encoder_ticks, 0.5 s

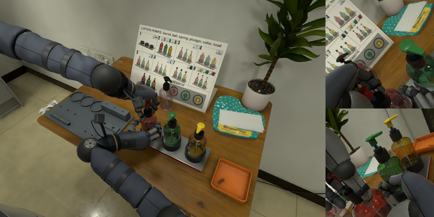R joints 29 -4 -72 90 -52 -115 161, 506 16 82, 94 3 -35, 3 -100 1, 59, tips 16 9 124, 24 83 125, 6 83 125, -10 43 56, -22 41 51. L joints 102 28 -111 113 56 -57 75, 510 17 135, 0 1 -100, -91 42 1, 26, tips 20 -28 123, 20 -69 125, 3 -67 124, -13 -64 122, -27 -66 110. Torso joints 622. Base. Camera 136 -197 604, 64 27 -72, 37 -93 -1
2373,1999,1228,3071,1461,738,3881,59,16,9,124,24,83,125,6,83,125,-10,43,56,-22,41,51,3208,2366,782,3338,2688,1403,2903,26,20,-28,123,20,-69,125,3,-67,124,-13,-64,122,-27,-66,110,622,0,0,2048

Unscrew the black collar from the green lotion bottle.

2373,1999,1228,3072,1461,738,3881,73,16,2,124,24,90,126,7,91,125,-9,39,62,-22,39,56,3207,2365,783,3338,2688,1399,2906,52,16,-14,124,20,-80,125,4,-80,125,-13,-81,122,-27,-82,110,622,0,0,2048
